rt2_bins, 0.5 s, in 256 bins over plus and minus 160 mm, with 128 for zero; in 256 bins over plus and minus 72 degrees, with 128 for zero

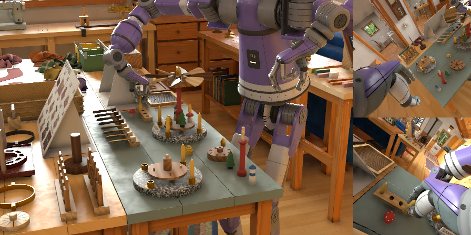R 176 -480 91, 0 0 -100, -84 54 0, 5, tips 15 37 124, 24 57 126, 6 57 125, -10 41 57. L 360 326 327, 0 0 -100, -70 71 0, 44, tips 15 -17 124, 23 -76 125, 6 -76 126, -10 -40 66. Base. Camera 1581 1000 701, -70 -63 -32, -67 75 -2

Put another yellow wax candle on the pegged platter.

0 213 191 142 127 128 94 255 128 128 128 128 128 128 128 128 128 128 129 127 128 128 128 128 128 128 139 128 128 128 128 128 128 128 128 128 128 128 128 128 128 128
